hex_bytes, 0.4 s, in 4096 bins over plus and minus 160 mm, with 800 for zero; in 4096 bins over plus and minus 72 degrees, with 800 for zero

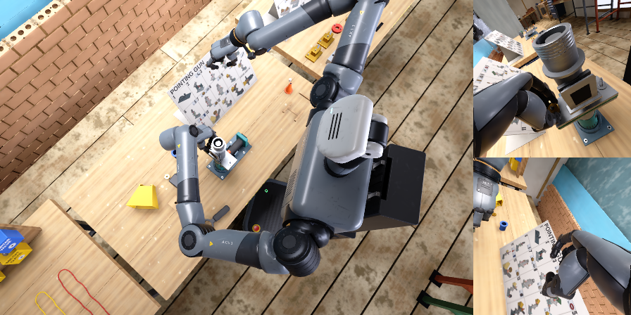R -55 968 664, 0 100 0, -100 -1 -6, 16, tips 17 24 108, 26 68 109, 6 44 75, -13 40 66. L -113 1117 396, 12 99 -11, -66 0 -75, 15, tips 17 -32 123, 25 -65 124, 6 -63 123, -13 -41 61. Base. Camera 1302, 0 96 29, 100 0 0

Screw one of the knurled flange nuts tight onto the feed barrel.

800800800800800800D688008008008008008008008008008008008007FE7FE7F774D7FCC19FF67F983A8147FF7E88038008008007FF7FF7E2800800800
